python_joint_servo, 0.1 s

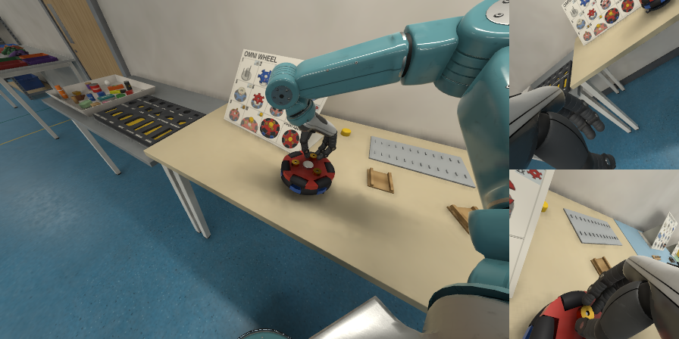R joints 136 40 -127 103 100 -109 161, 481 -335 90, -2 -4 -100, -34 -94 4, 16, tips 16 30 124, 24 62 125, 6 62 126. L joints -9 76 62 131 106 -91 1, 363 361 172, 0 0 -100, -82 58 0, 31, tips 15 -24 125, 24 -70 126, 6 -70 125. Torso joints 195. Base. Head -23 44. Camera 194 -31 401, 66 -27 -70, -38 -92 0
right.servo_j([2.378, 0.699, -2.222, 1.801, 1.742, -1.900, 2.816])
right.gripper.move(0.016)
right.move_thumb(0.016, 0.030, 0.124)
right.move_index(0.024, 0.062, 0.125)
right.move_middle(0.006, 0.062, 0.126)
left.servo_j([-0.152, 1.323, 1.076, 2.284, 1.850, -1.584, 0.017])
left.gripper.move(0.031)
left.move_thumb(0.015, -0.024, 0.125)
left.move_index(0.024, -0.070, 0.126)
left.move_middle(0.006, -0.070, 0.125)
torso.move(0.195)
base.move(0.000, 0.000, 0.000)
head.move(-0.394, 0.773)

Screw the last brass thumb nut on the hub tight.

right.servo_j([2.452, 0.792, -2.236, 2.020, 1.518, -1.799, 2.517])
right.gripper.move(0.019)
right.move_thumb(0.016, 0.028, 0.124)
right.move_index(0.024, 0.064, 0.125)
right.move_middle(0.006, 0.064, 0.125)
left.servo_j([-0.156, 1.322, 1.069, 2.284, 1.844, -1.578, 0.015])
left.move_middle(0.006, -0.069, 0.125)
torso.move(0.197)
head.move(-0.391, 0.773)
